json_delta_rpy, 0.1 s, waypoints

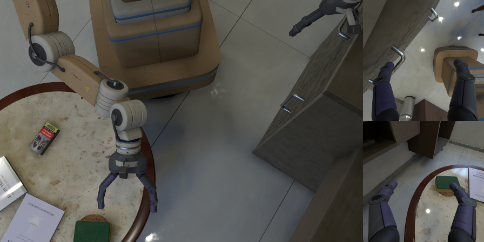R 720 -167 652, 84 -23 -50, -26 -97 0, 115, tips 0 -66 146, 0 66 147. L 396 397 765, 0 0 -100, 0 -100 0, 126, tips 0 75 146, 0 -74 147. Camera 759 -36 1582, -23 5 -97, 20 98 0

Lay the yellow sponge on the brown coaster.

{"done": true}
